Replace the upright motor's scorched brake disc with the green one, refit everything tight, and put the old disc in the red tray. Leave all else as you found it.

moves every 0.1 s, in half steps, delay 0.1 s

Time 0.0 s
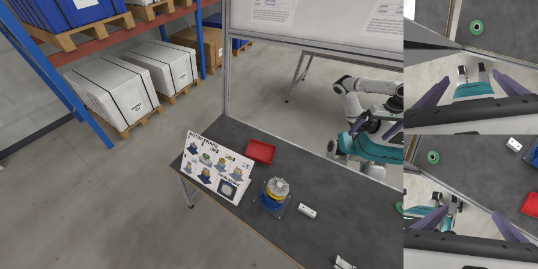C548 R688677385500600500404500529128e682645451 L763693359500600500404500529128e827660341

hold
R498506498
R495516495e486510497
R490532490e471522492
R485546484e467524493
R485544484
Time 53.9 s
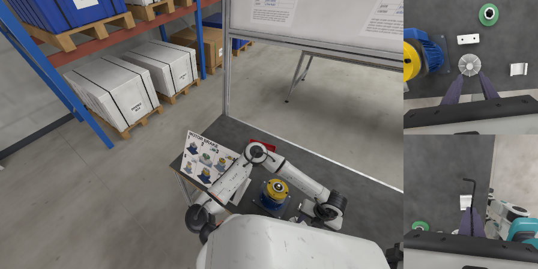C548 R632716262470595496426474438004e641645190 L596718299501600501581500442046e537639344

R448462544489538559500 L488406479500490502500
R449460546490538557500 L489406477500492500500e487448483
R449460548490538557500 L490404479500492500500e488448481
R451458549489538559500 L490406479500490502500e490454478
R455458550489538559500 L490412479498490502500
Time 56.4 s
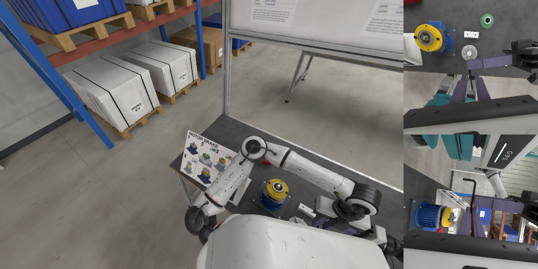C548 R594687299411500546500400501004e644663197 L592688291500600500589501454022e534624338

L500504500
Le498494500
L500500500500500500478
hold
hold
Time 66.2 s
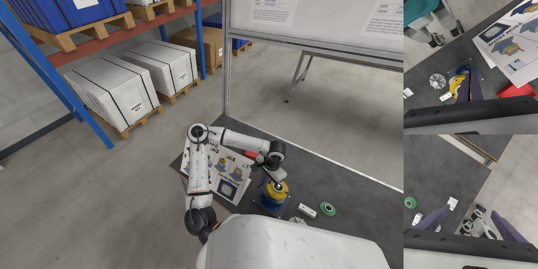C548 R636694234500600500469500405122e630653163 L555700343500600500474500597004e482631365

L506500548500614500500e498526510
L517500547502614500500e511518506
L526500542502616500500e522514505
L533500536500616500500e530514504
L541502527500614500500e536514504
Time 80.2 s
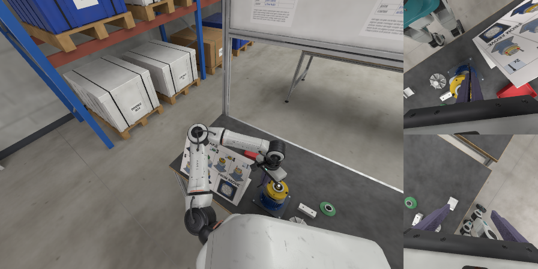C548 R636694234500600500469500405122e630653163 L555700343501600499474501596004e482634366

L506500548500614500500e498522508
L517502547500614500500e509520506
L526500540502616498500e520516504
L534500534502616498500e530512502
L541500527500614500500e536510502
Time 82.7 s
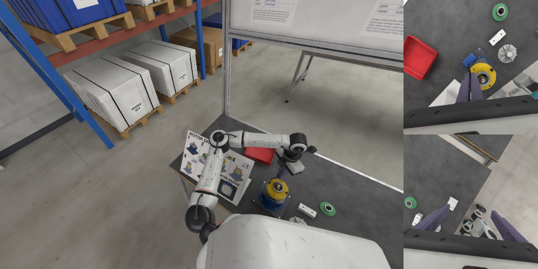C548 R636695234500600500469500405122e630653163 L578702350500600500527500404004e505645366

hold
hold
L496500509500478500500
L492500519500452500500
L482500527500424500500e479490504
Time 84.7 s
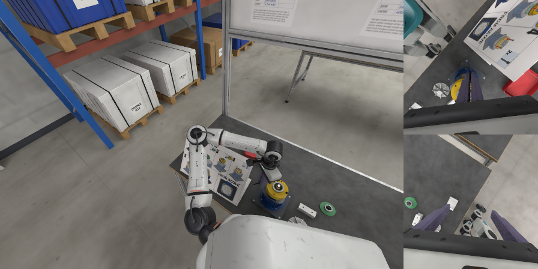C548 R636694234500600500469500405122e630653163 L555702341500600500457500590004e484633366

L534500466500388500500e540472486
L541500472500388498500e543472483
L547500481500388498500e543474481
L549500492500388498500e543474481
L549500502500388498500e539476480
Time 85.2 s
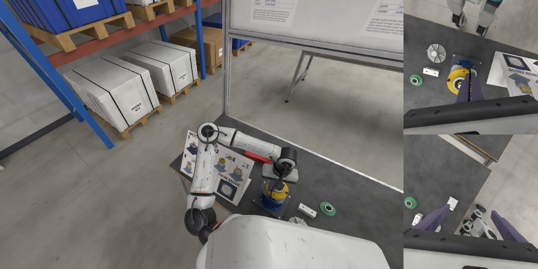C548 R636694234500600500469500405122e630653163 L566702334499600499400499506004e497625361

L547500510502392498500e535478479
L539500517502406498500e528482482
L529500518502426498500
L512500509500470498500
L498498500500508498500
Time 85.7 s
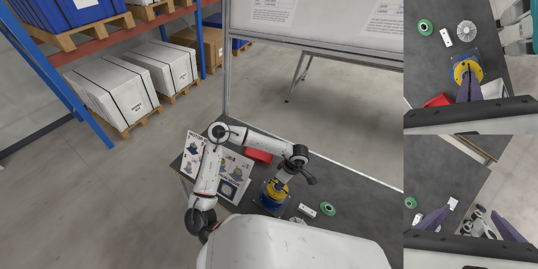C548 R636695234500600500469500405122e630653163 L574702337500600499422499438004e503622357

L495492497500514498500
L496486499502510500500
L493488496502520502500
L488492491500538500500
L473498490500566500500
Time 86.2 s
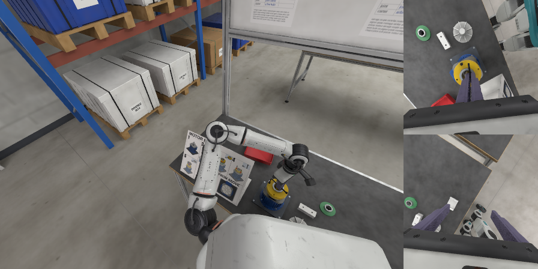C548 R636695234500600500469500405122e630653163 L572700335500600500410500456004e501622358

L461500492500592500500
L454500496500608500500
L454500506500612502500e459524520
L455500517500614502500e457526517
L460500524498614502500e457530519
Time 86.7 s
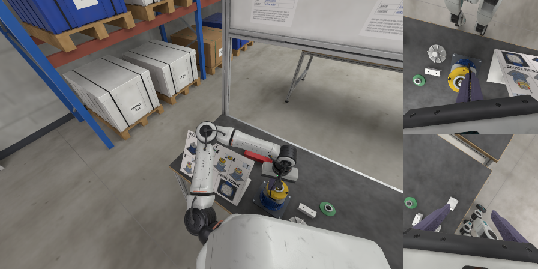C548 R636695234500600500469500405122e630653163 L560700336500600500414500551004e490628363

L468502534500614500500e461532518
L477502542500614500500e468530514
L485502544500614500500e475530511
L494500546500614500500e486526509
L506500548502616500500e496520507
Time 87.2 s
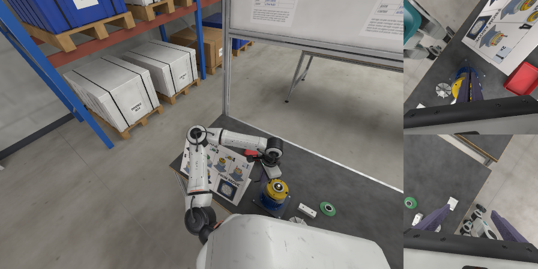C548 R636694234500600500469500405122e630653163 L555700347500600499505501600004e482637367

L517500547502616500500e509518506
L526500540500614500500e520516504
L533500536500614500500e530512502
L539500527500616498500e535510501
L545502518502616498500
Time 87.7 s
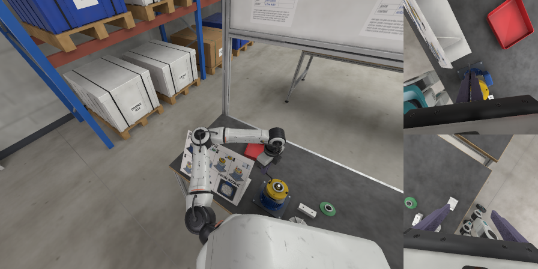C548 R636694234500600500469500405122e630653163 L561700357500600499586501551004e486640368

L548502506502614498500
L549500498500614500500
L548500488500614500500
L543500479500614498500e543502491
L535500469500614498500e539500490
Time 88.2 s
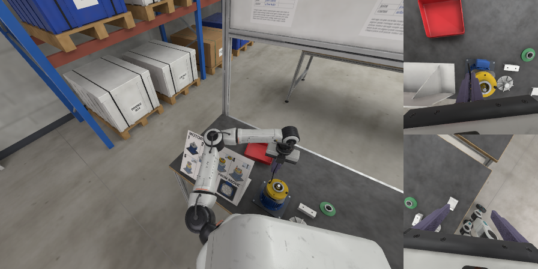C548 R636695234500600500469500405122e630653163 L575700356500600499578500438004e501643366

L529500461500612498500e533502491
L520500463500598500500
L511500470500578500500
L504500482500544500500
L501500494500516500500
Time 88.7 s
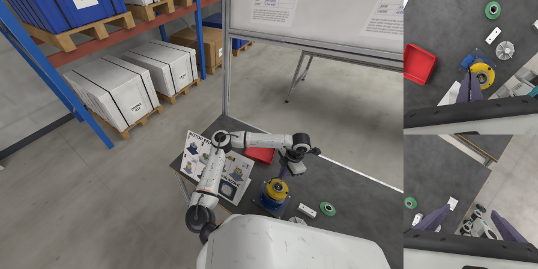C548 R636694234500600500469500405122e630653163 L580700348500600500510500401004e508644365

hold
hold
L497502495500504498500
L493502494500510498500
L495504497
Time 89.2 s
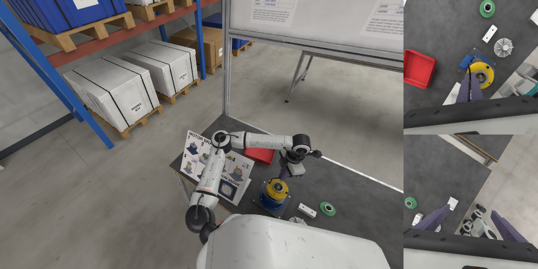C548 R636695234500600500469500405122e630653163 L579701347500600500506500400004e507644365

L498506500
L500508500
L500508500
L500506500
hold
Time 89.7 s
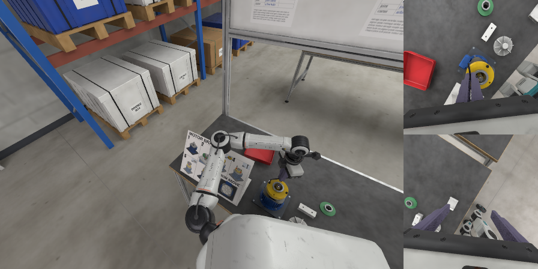C548 R636694234500600500469500405122e630653163 L579702347500600500504500400004e507645365

hold
L500502510500478500500
L498502520500452500500
L489500530498422500500
L481500539500400500500e472490506
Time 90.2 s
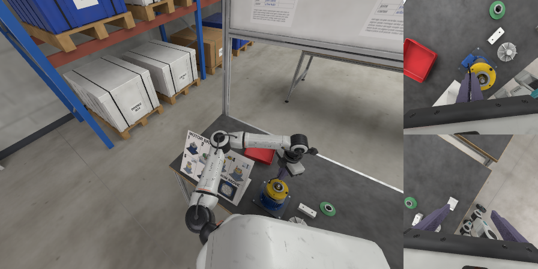C548 R636695234500600500469500405122e630653163 L578702351500600500538500408004e505645366

L472500537500392500500
L465500531502390500500
L459500522500388500500
L454502513500388502500
L453500502500390502500e456488503
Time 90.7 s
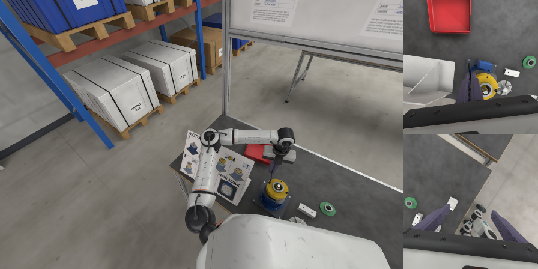C548 R636694234500600500469500405122e630653163 L568702359501600500599499488004e493644368

L453500492500388502500e459486501
L457500481498388502500e463490500
L461502473498390502500e467490499
L469500465498390502500e478490497
L476500458498388502500e484488497
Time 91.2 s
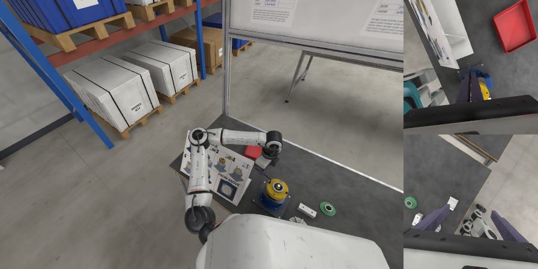C548 R636694234500600500469500405122e630653163 L556702354500600501559499581004e483640368

L487500454498388500500e495484495
L496500452498388500500e503480495
L508500453498388500500e516478493
L516500454498388500500e524476491
L527500459498388498500e531474488
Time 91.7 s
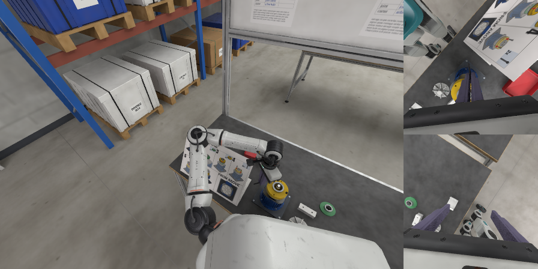C548 R636695233500600500469500405122e630653163 L555702341499600500457500590004e485635366

L534500464500390498500e538470486
L543500472500390498500
L547500481500388498500
L549500492498388498500
L549500500500388498500e539474480
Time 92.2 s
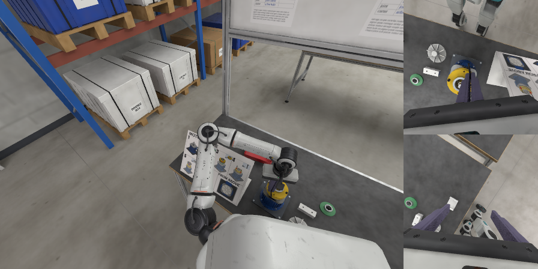C548 R636694234500600500469500405122e630653163 L564702334499600500401499516004e494629363

L548500512502388498500e536474477
L545500520502392498500e531480480
L534500524500404498500e522486484
L524500522500426498500
L510500508500470498500
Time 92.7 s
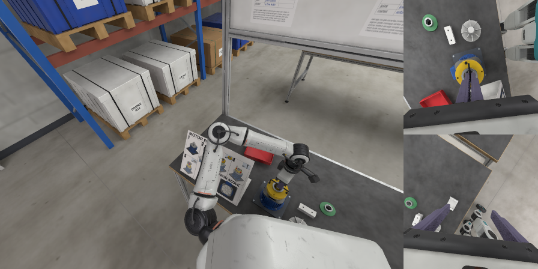C548 R636695234500600500469500405122e630653163 L576702338500600499436500423004e504623357

L498498498500508500500
L495492495500514500500
L498486498500506500500
L500482500
L500482500500504500500
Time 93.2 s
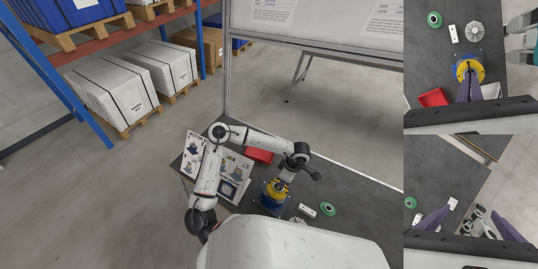C548 R636694234500600500469500405122e630653163 L576700338500600500433500426004e503622357

L493486492500522500500
L484488486500546500500
L471488482500578500500
L461488481500600500500
L460490487500610500500
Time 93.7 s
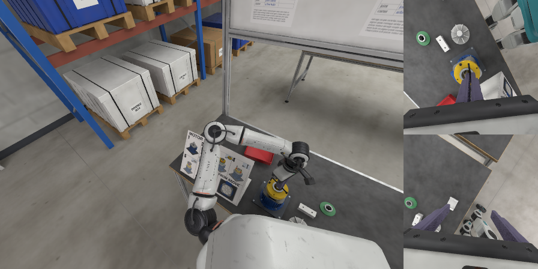C548 R636695234500600500469500405122e630653163 L570696334501600500404500473004e499624359

L463494492500612500500e472516516
L470496496500612500500
L478496499500612500500
L488498508500612500500
L494498517500612500500
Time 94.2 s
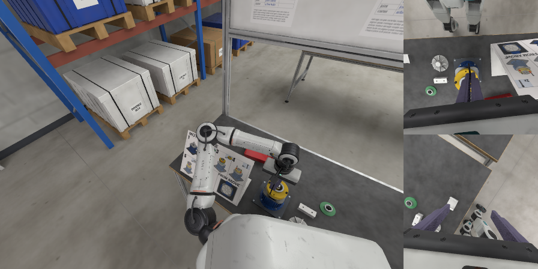C548 R636695234500600500469500405122e630653163 L563694334501600500431501572004e493630364

L504498521502612500500e503520507
L513498523502612500500e509516504
L526500524500612500500e522520505
L535502526500612500500e530520502
L542502523500614500500e537516498
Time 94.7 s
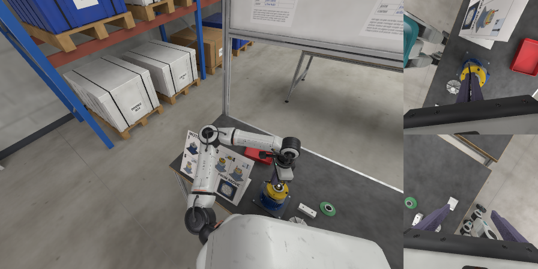C548 R636694234500600500469500405122e630653163 L568694340500600499530501595004e497636365

L549502521500614498500
L551506519500612498500
L549512519502612498500
L550512513502612498500
L553512503500612498500
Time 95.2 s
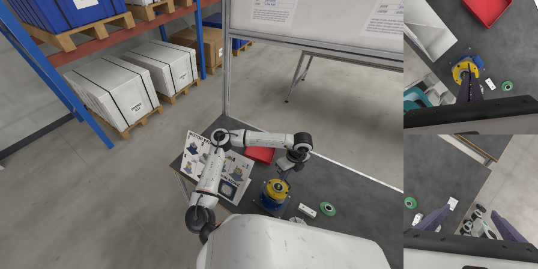C548 R636694234500600500469500405122e630653163 L581696345500600500598500519004e509641363

L551512492500614498500e547510483
L548512486502614498500
L542510476502612498500
L537510471500610500500
L527512469500596500500
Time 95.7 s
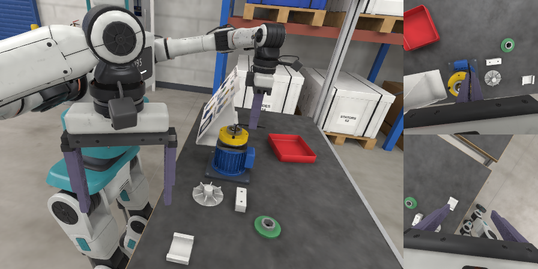C529 R475580325500600500402500480122e412538295 L547585415500600500465500406004e526530486

L484512472499576499500
L489506485499544499500
hold
L500500500500502500500
hold
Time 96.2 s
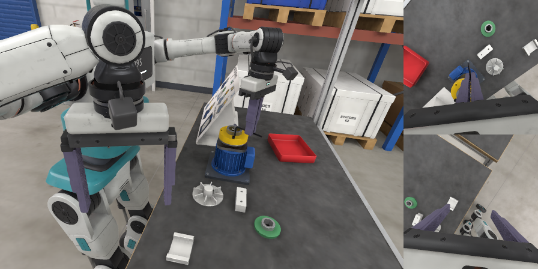C529 R475580325500600500402500480122e412538295 L545587411500600500434500425004e527532483

L499500499500504500500
L491500495501522501500
L482502490501544501500
L475502489500562500500
L473502489500566500500
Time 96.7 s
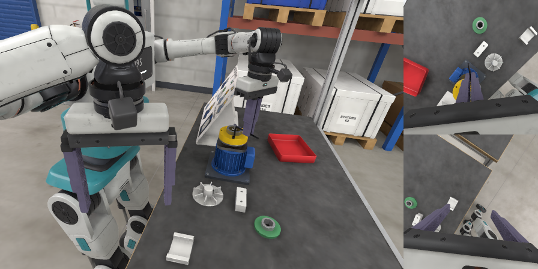C529 R475580325500600500402500480122e412538295 L541587409500600500414500449004e527533482

L481502494500542500500
L494506497499514501500
L500508500499502501500
L500508500
L500508500
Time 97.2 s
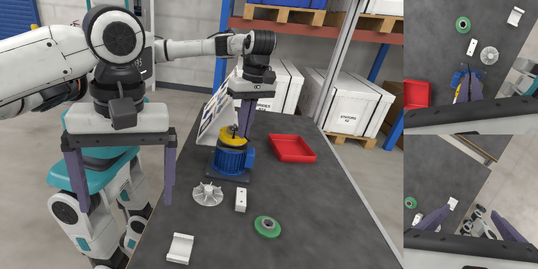C529 R475580325500600500402500480122e412538295 L539588408499600500406499466004e527534482

hold
hold
L509502505500478500500
L519500512500450500500
L527498521500422500500e499488516
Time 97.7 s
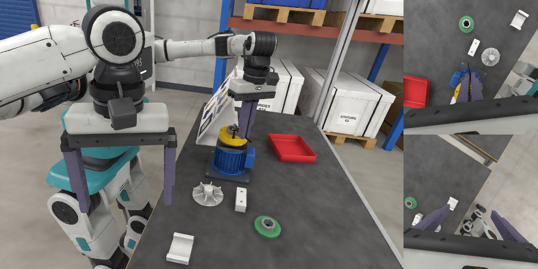C529 R475580325500600500402500480122e412538295 L540589409499600500411499455004e527534482

L533498532501396499500
L532498545503382500500
L521498548503382500500
L508498548503384500500
L498498547501386501500
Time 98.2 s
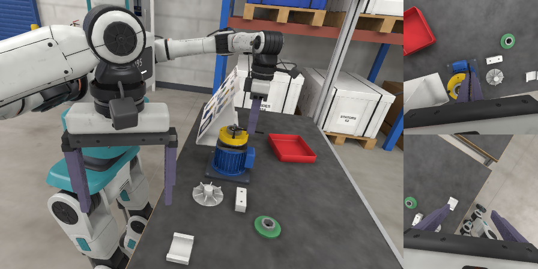C529 R475580325500600500402500480122e412538295 L547589420500600500499500400004e527532492

L488498546501388501500
L478498542501388501500e491486546
L469498537501386501500e489482542
L463498529501386501500e489484536
L456498519501386501500
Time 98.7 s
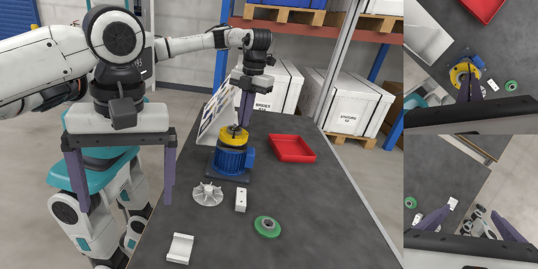C529 R475580325500600500402500480122e412538295 L541589431500600500588500452004e524528504

L454500509499386501500
L453500498499388501500
L454498488499388501500e494478497
L458498478500386503500e495472485
L463498469499386501500e496472475
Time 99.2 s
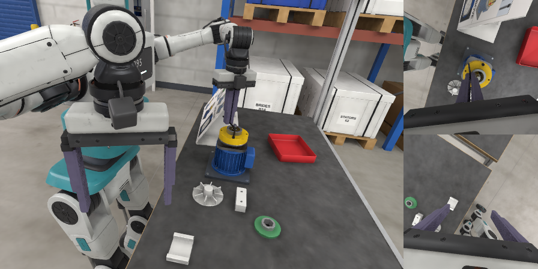C529 R475580325500600500402500480122e412538295 L529589431500600501589500545004e523525506

L470500462499386499500
L478500456499386499500
L489500452500386500500
L499500450500386500500
L510500450499386499500e492472455
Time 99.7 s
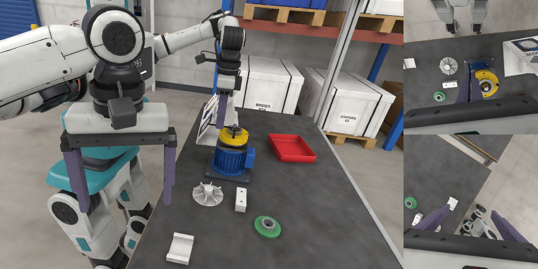C529 R475580325500600500402500480122e412539295 L522588419499600501491499600004e522516493

L520500454497386497500
L529500459500388497500
L535500467500390497500
L537500477500402497500
L532500486500424497500
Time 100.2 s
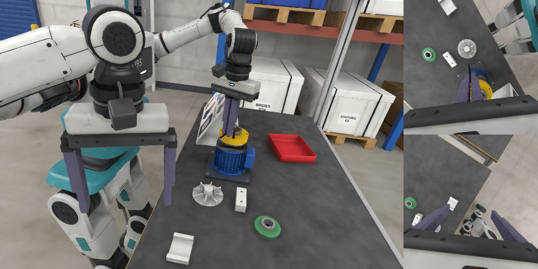C529 R475580325500600500402500480122e412538295 L529588409499600500410499543004e519511483

L515500495501470499500
L499498501501508499500
L496492502499514499500
L496486502499510499500
L492488503500520500500
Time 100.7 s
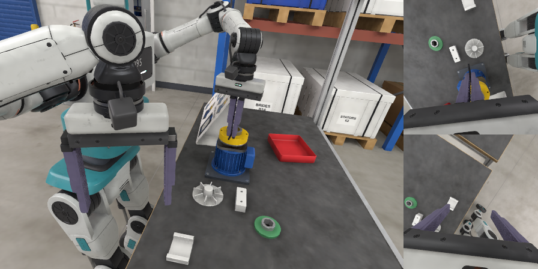C529 R475580325500600500402500480122e412538295 L530587409500600500407500536004e519510483

L486492506501538501500
L477496517500566500500
L470498527500594500500
L472500537500608500500
L479502541500612500500
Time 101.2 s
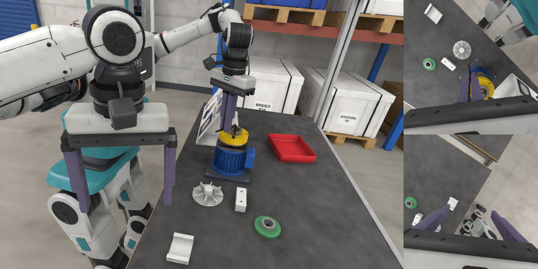C529 R475580325500600500402500480122e412538295 L524586414500600500452500588004e520513489

L490502544500614500500e507520546
L498500547501614501500e505522545
L509500546501614501500e505526545
L519502544501614501500e505530542
L527500538500614500500e503528535
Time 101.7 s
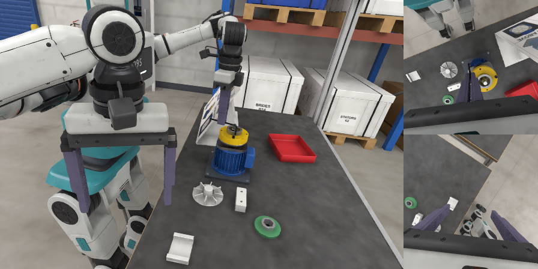C529 R475580325500600500402500480122e412538295 L525586427500600500556500583004e522520502

L534500531500614500500e503526527
L542500522500614500500e505526515
L547500513500614500500e506524505
L548502503500614500500e508520491
L548502492500616500500e509516481
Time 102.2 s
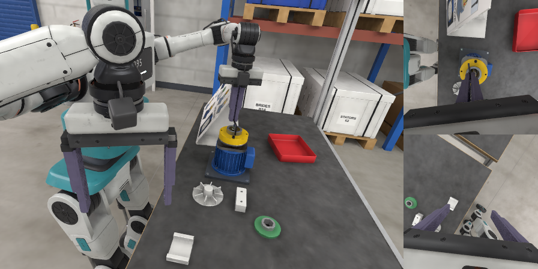C529 R475580325500600500402500480122e412539295 L537586432499600500599501489004e523527505

L544500481499616499500
L541500472499614499500
L534500466500614497500
L525502458499616499500
L515502454499616499500
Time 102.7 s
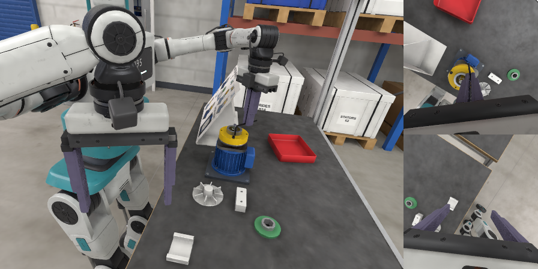C529 R475580325500600500402500480122e412538295 L546586425499600500546500411004e526530498

L506500452499614499500
L495500452499614499500
L486500455500612500500
L482500463499598499500e498496469
L482500473499578499500
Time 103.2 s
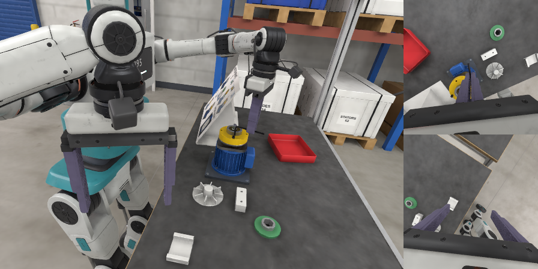C529 R475580325500600500402500480122e412538295 L545586412499600500437500422004e527532483

L488500486500544500500
L496500496500514500500
hold
hold
L494502503500504500500
